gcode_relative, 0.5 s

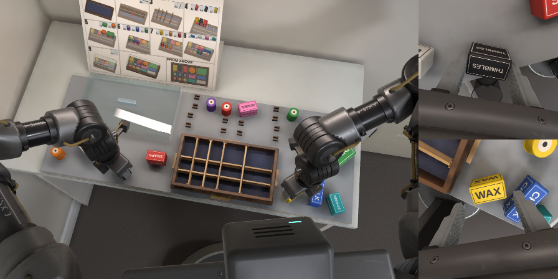R 333 -186 93, 0 0 -100, 48 -88 0, 66. L 442 304 51, 0 0 -100, -71 -70 0, 53. Base. Camera 103 57 1113, 35 -2 -93, -8 -100 -1

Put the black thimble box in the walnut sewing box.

T2 G91 G1 X0.5 Y0.1 Z30.2 A0.0 B0.0 C0.0 S47.9
